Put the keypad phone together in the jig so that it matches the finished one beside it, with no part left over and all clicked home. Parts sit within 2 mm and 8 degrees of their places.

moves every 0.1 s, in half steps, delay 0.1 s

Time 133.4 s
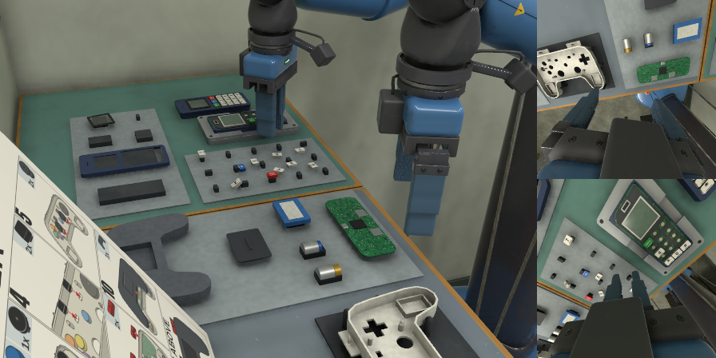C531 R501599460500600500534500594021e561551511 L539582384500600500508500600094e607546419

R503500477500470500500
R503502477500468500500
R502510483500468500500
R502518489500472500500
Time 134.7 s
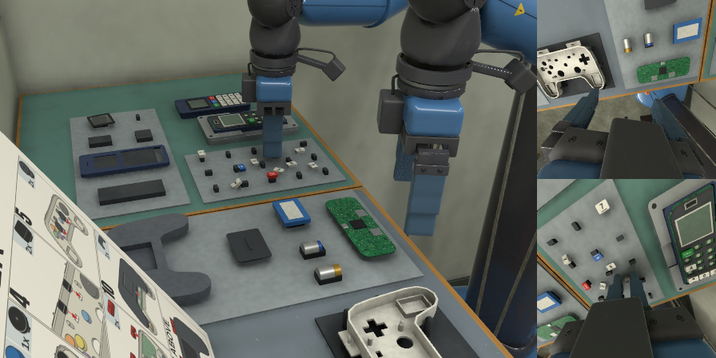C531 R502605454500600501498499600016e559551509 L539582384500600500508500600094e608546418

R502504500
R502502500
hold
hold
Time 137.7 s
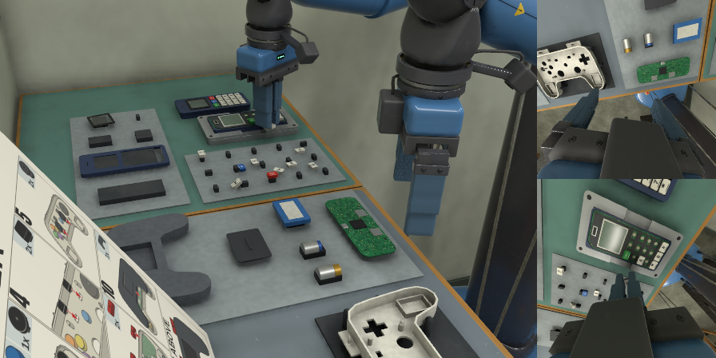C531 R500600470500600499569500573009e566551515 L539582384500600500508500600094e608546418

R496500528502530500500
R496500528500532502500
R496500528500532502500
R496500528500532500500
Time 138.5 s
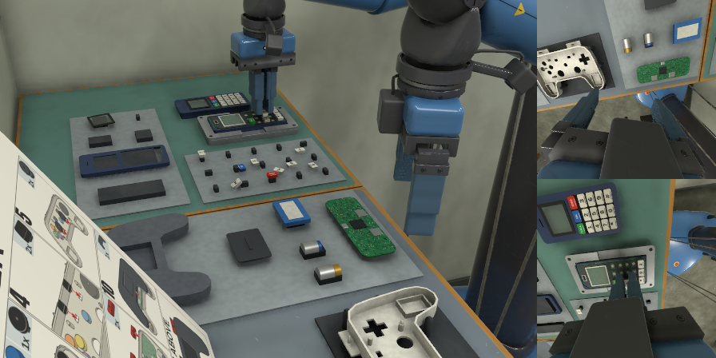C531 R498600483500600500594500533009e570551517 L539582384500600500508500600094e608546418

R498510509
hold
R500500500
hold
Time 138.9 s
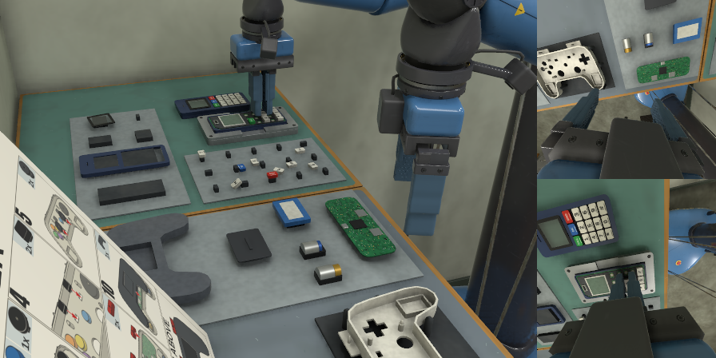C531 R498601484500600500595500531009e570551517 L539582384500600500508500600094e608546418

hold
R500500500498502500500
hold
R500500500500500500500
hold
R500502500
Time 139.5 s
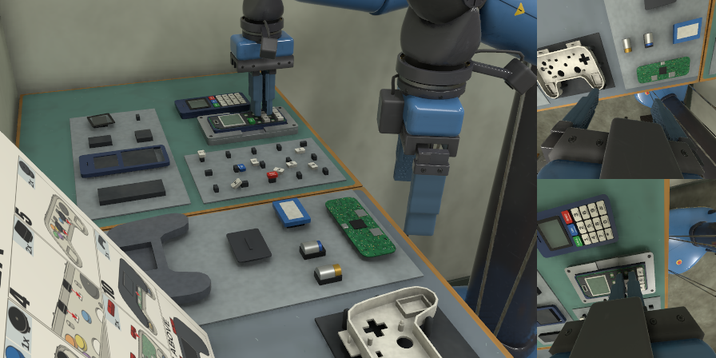C531 R498602484500600500595500531009e570551517 L539582384500600500508500600094e607546419

hold
hold
R500502502
hold
R500502500
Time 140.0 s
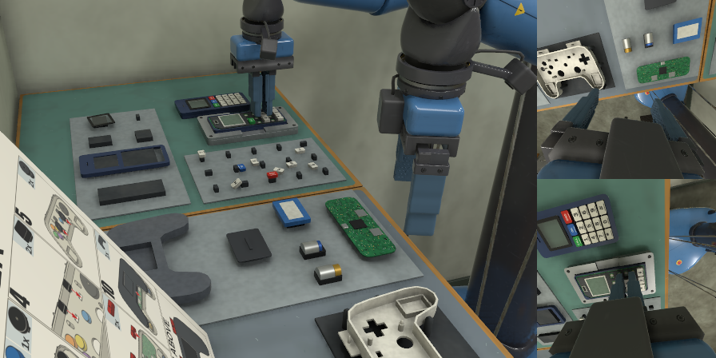C531 R498602484500600500595500531009e570551517 L539582384500600500508500600094e608546418

hold
R500500500
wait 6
R500502500
hold
hold
R502502500
hold
hold
hold
hold
R502502502
hold
hold
hold
R502504500
hold
R500506502
R500508502
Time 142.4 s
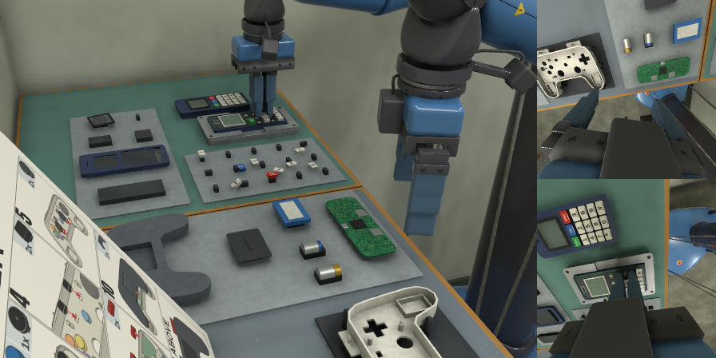C531 R498602484500600500595500531009e571551517 L539582384500600500508500600094e607546419

hold
R502510502
R502512502
hold
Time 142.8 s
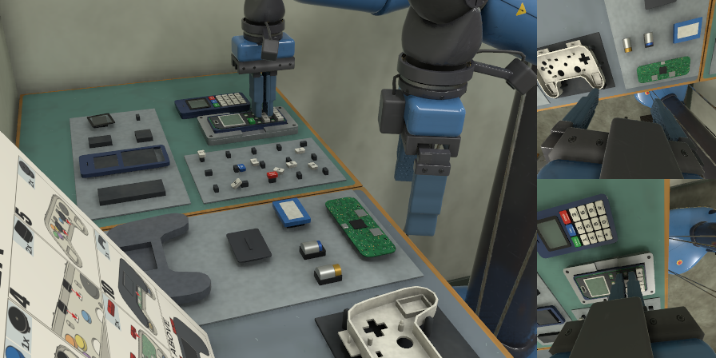C531 R498602484500600500595500531009e571551517 L540582384500600500508500600094e608546418

R500500500
hold
hold
hold
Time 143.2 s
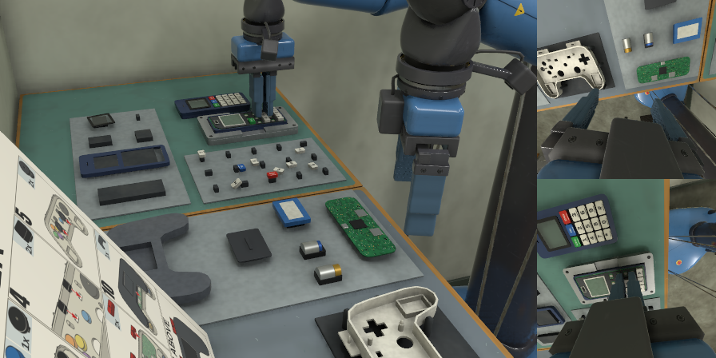C531 R498602484500600500595500531009e571551517 L539582384500600500508500600094e607546419

hold
hold
R500500502500500500505
hold
hold
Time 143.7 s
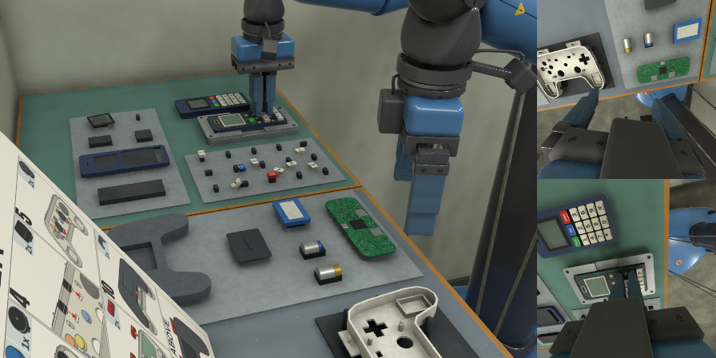C531 R498602485500600500595500531010e571551517 L539582384500600500508500600094e607546418

hold
hold
hold
R501492496
R502482489
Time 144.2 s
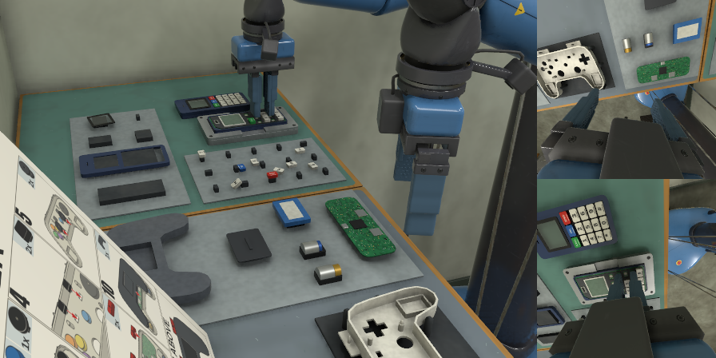C531 R498602484500600500595500531014e571551517 L539582384500600500508500600094e607546418

R500480482500490500504
R500490473500478500500
R503496467500470500500
R503500467500466500500
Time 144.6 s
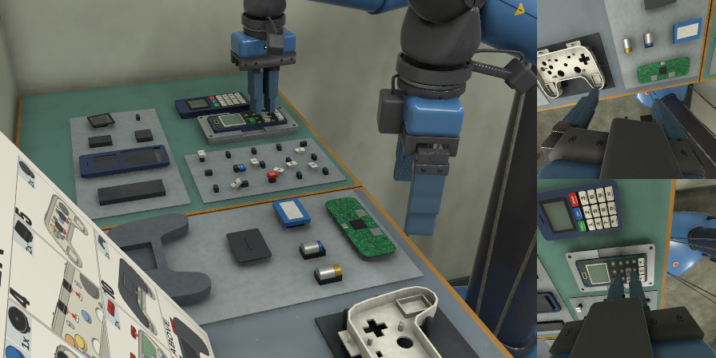C531 R499599479500600500590500544018e568551516 L539582384500600500508500600094e607546419

R503500467500466500500
R502500465500466500500
R502500465500468500500
R503500467498468498500
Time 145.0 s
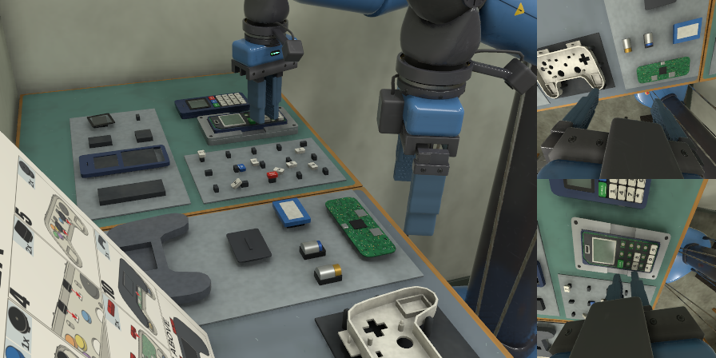C531 R499599471500600501575500566018e565551515 L539582384500600500508500600094e607546419

R503500467498466498503
R501498465500466500500
R501498465500468500500
R502500465500468500500
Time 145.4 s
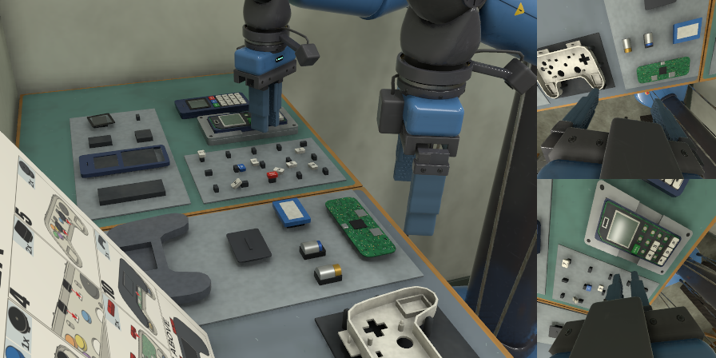C531 R499599463500600500556500583019e562551512 L539582384500600500508500600094e607546419

R503500467500466500497
R503500467500466500500
R502498465498468500500
R501498467498468500500
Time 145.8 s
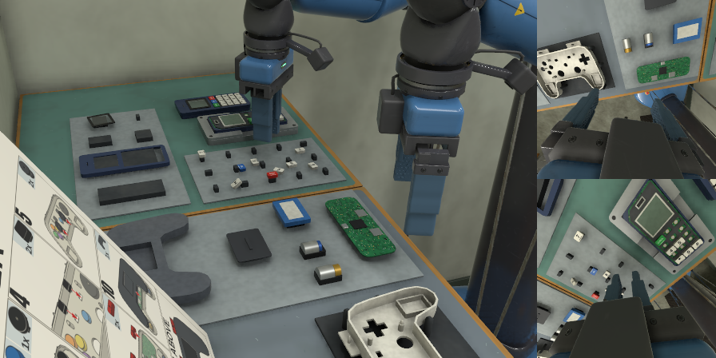C531 R500599455500600500532500595021e559551509 L539582384500600500508500600094e607546419

R501500467500466500505
R503500467500466500500
R502500465500468500500
R502500465500468500500
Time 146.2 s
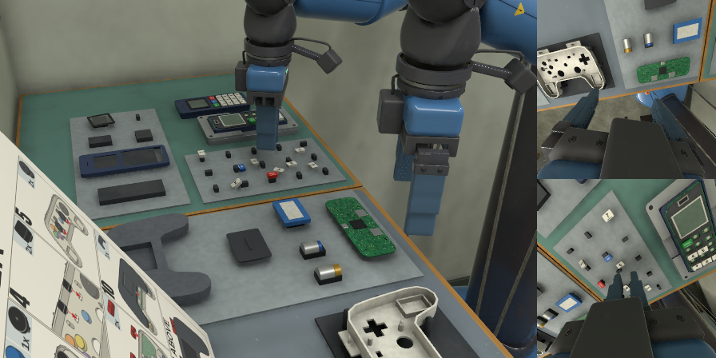C531 R500599448500600500507500600016e555550505 L539582384500600500508500600094e607546419

R503500467500468498500
R502498465500468498500
R502500465500466500500
R502500465500466500500
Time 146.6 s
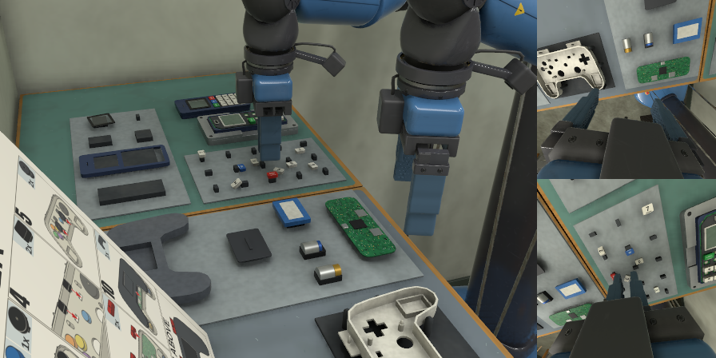C531 R501599440500600501481499598016e552549500 L539582384500600500508500600094e607546419

R502506471498474500500
R500520484498488500500
R503522493
hold
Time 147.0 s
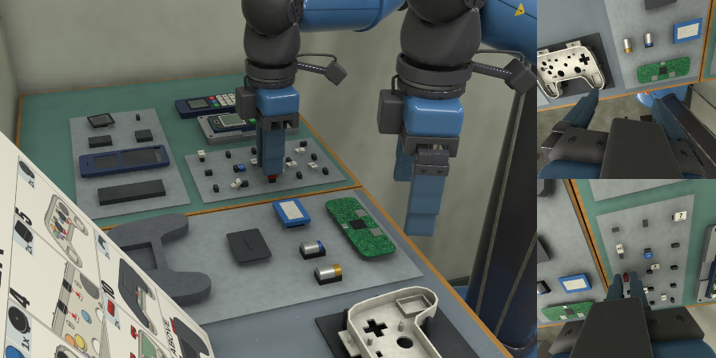C531 R501603435500600500469500595016e551549498 L539582384500600500508500600094e608546418

hold
R500500500
hold
hold
hold
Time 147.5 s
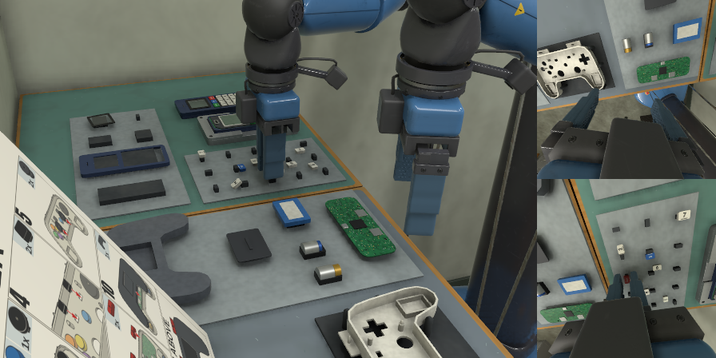C531 R501603435500600500470500595016e551549498 L539582384500600500508500600094e607546419

hold
R500500500
R500502500
R500504500
hold
R500502500
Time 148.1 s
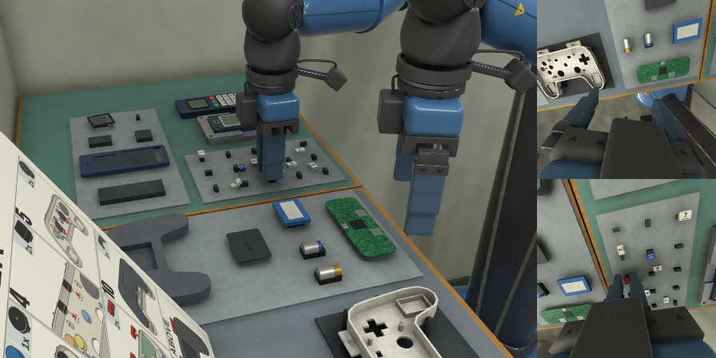C531 R501603435500600500470500595016e551548498 L539582384500600500508500600094e607546419

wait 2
R500498500500500500496
hold
R500500500
hold
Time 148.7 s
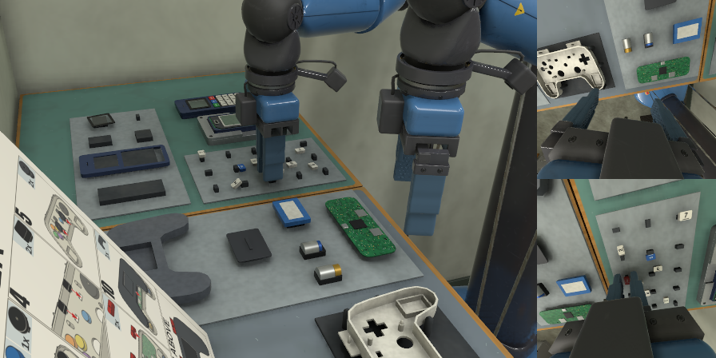C531 R501604435500600500470500595013e551548497 L539582384500600500508500600094e607546419

R500500500500500500497
hold
R500500500500500500497
hold
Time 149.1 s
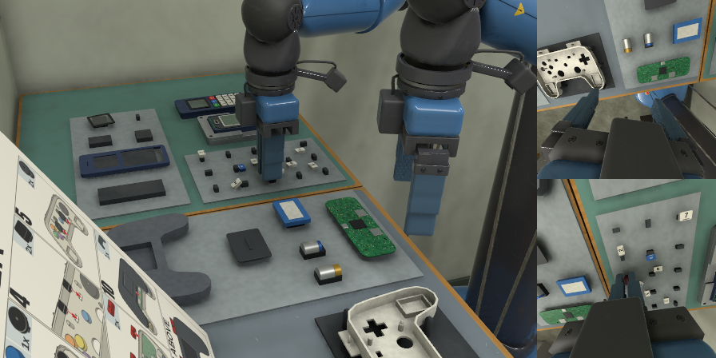C531 R501604435500600500470500595009e551548497 L539582384500600500508500600094e607546419

hold
hold
R501484504500498500500
R500472508500496500500
R498480519500486500500
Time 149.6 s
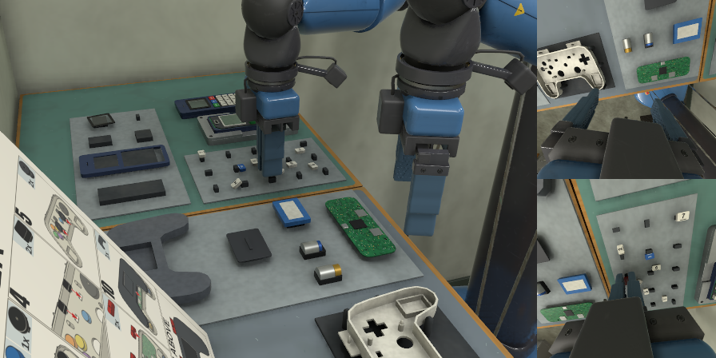C531 R501601436500600500468500595009e551549498 L539582384500600500508500600094e608546418

R496492529500472500500
R495498534500466500500
R493498534500466500500
R493500534500468500500
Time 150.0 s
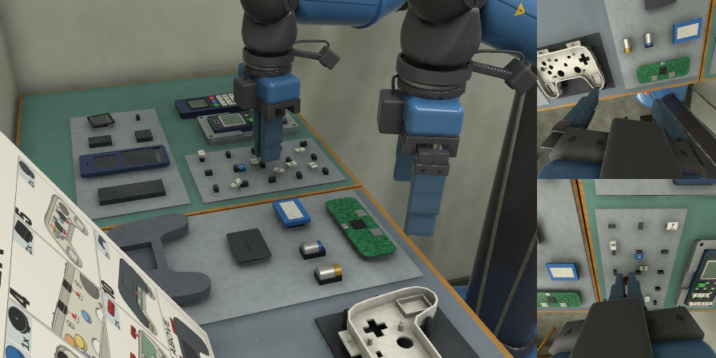C531 R500599443500600500447500585009e553549502 L539582384500600500508500600094e608546418

R491500535500468500500
R493498532502466502500
R493498532502466502500
R493500532500468500500
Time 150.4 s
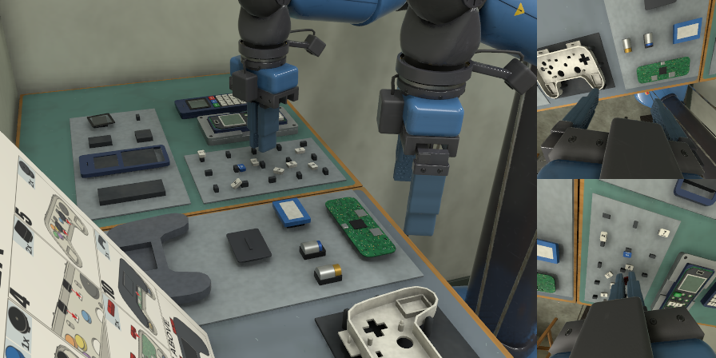C531 R498599450500600500427500568009e555550505 L539582384500600500508500600094e608546418

R493500534500468500500
R495500534500466500500
R493498534500466500500
R493498534500468500500
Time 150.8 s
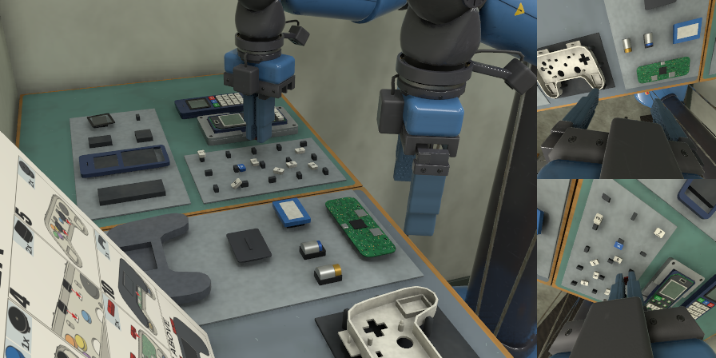C531 R496599458500600500412500547009e558551509 L539582384500600500508500600094e608546418

R495500534502468500500
R493500532502466500500
R493500532500466500500
R493500534500468500500
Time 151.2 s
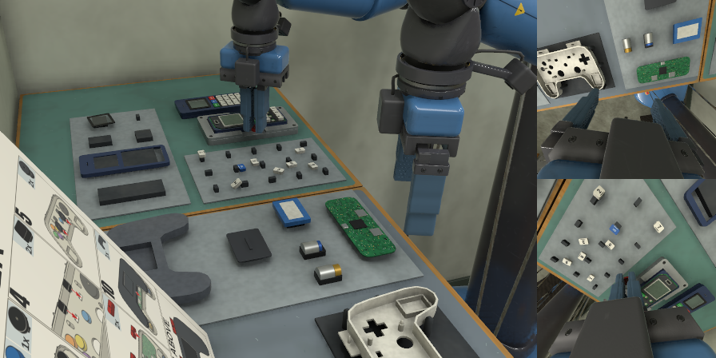C531 R495599465501600500403501522009e560551511 L539582384500600500508500600094e608546418

R493500534500468502500
R493500534500466502500
R495500534500466500500
R495500534500468500500
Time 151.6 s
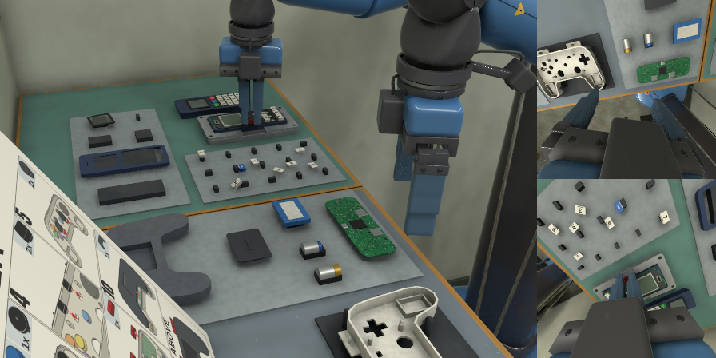C531 R493599473500600500400500497009e562551513 L539582384500600500508500600094e608546418

R493500534500468500500
R493500534502466500500
R493500532502470500500
R494506530500482502500
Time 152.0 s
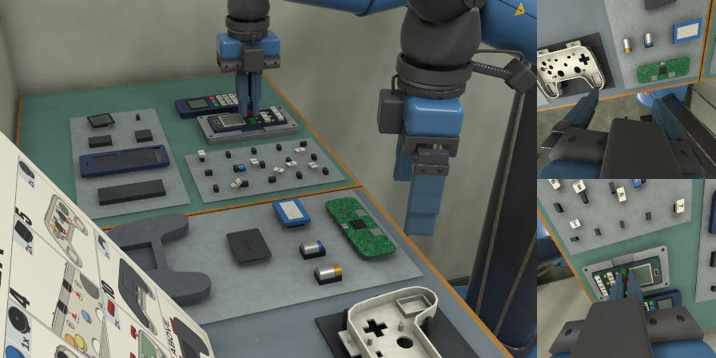C531 R492599480500600500404500472009e563551514 L539582384500600500508500600094e608546418

R497510525500492502500
R499508515
R499502504
hold
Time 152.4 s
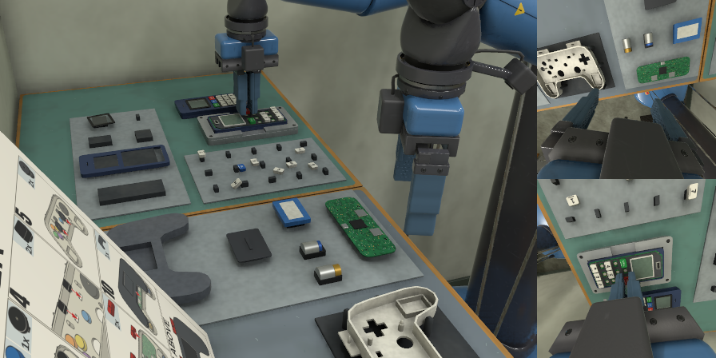C531 R491601484500600500405500469009e565551514 L539582384500600500508500600094e608546418

hold
hold
R500500500
hold
R500502500
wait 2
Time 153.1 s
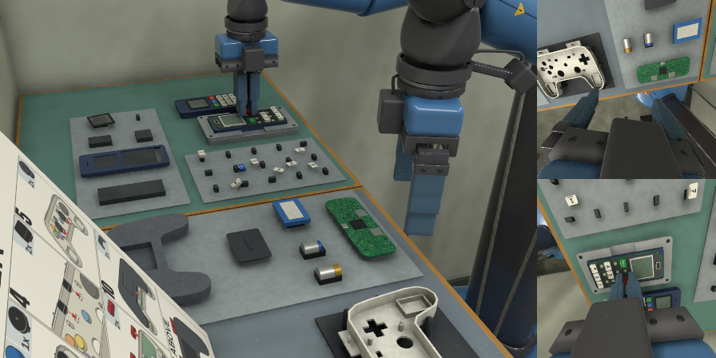C531 R491601484500600500405500469009e565551514 L539582384500600500508500600094e607546419

R500502500
hold
hold
R500500500
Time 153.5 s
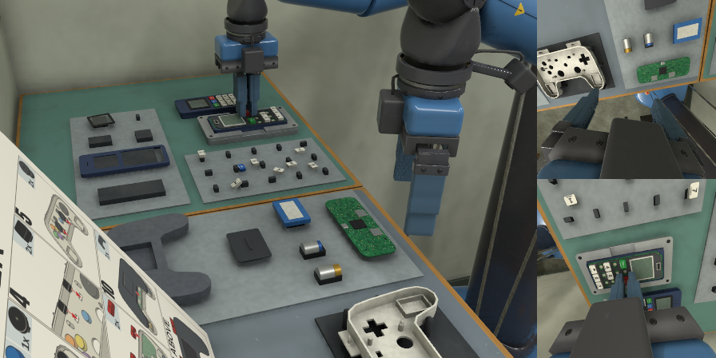C531 R491602484500600500405500469009e565551514 L539582384500600500508500600094e608546418

R500502500
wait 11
R500502498
hold
hold
hold
hold
hold
hold
hold
R500504500
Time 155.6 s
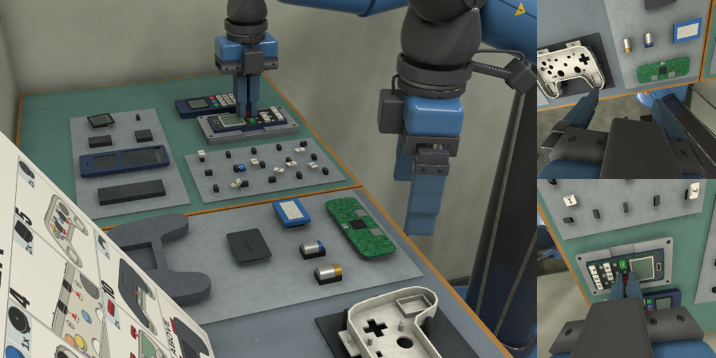C531 R491602483499600500405500469009e565551514 L540582384500600500508500600094e607546419

hold
R500506500
hold
R500508500
hold
R500510500
hold
R500512500
R500514498
R498500500
R500500500
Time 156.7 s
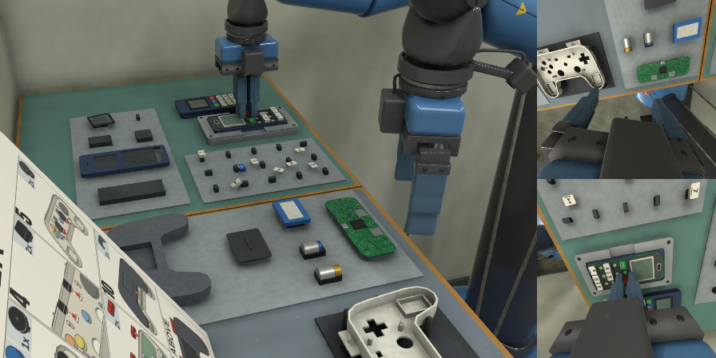C531 R491602484499600501405500469009e565551514 L540582384500600500508500600094e608546419

hold
hold
hold
hold
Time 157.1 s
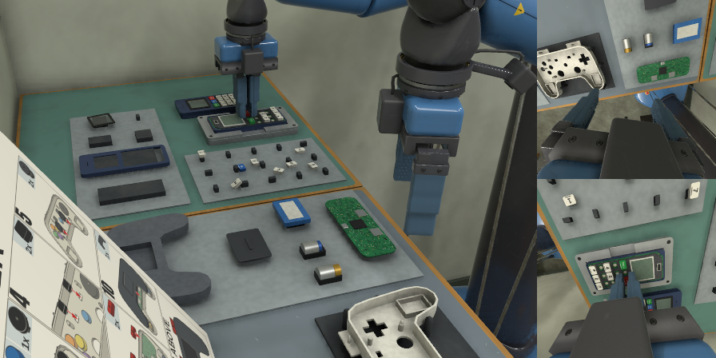C531 R491602484500600501405500469009e565551514 L539582384500600500508500600094e607546418

R500500498500500500505
hold
hold
hold
hold
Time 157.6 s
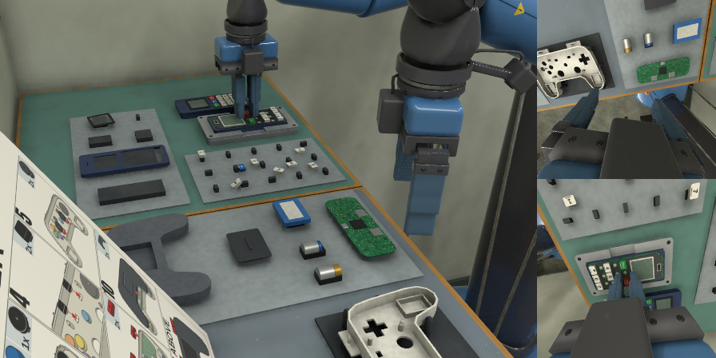C531 R491602483500600501405500469014e565551514 L539582384500600500508500600094e607546418

hold
R500496500
R502486498
R500480492500494500503
R500486482500482500500
